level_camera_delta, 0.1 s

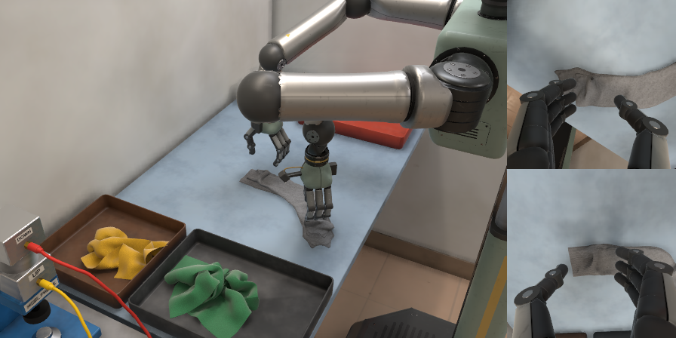R 37 852 1328, 0 100 0, 88 0 -47, 73, tips 0 -46 145, 23 44 146, 0 44 146, -23 44 147. L 156 862 1084, 0 100 0, -20 0 98, 58, tips 0 45 145, 23 -31 147, 0 -31 147, -23 -31 147. Base. Camera 933, 0 56 83, 100 0 0

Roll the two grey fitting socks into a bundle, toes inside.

R500500500t500500500i500500500m500500500r500500500 L504503502500502501489t500490500i500503500m500502500r500502500 B500500500
